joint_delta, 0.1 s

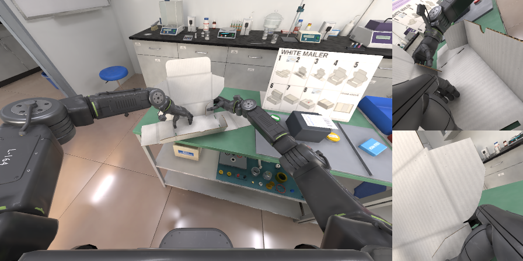R joints 55 25 -50 56 118 -38 8, 684 -64 853, -7 95 -31, 100 7 -1, 47, tips 13 5 105, 18 63 105, 4 66 105, -11 63 102, -23 65 92. L joints 91 32 -105 81 111 -41 -29, 581 64 814, 1 0 -100, -38 93 -1, 63, tips 12 -1 105, 17 -76 106, 3 -79 105, -10 -80 102, -23 -79 90. Torso joints 604. Base. Head 0 48. Camera 130 -1 1273, 67 0 -74, 0 -100 0

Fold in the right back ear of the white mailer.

R502497500496500500499493t500506500i500497500m500497500r500496500l500496500 L488497497493499505492501t500500500i500498500m500500500r500500500l499499499 T499 B500500500 E499500
